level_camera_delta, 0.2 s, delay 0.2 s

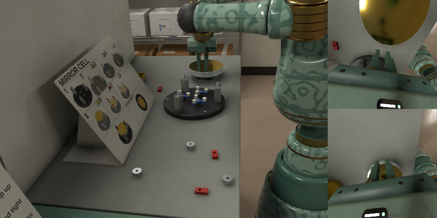R 164 484 1453, 1 100 0, 99 -1 -12, 16. L 118 504 1262, 0 100 0, 98 0 -20, 16. Base. Camera 587, -4 48 88, 100 8 0

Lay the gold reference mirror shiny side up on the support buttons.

R495518499500509500500 L500500500 B500500500
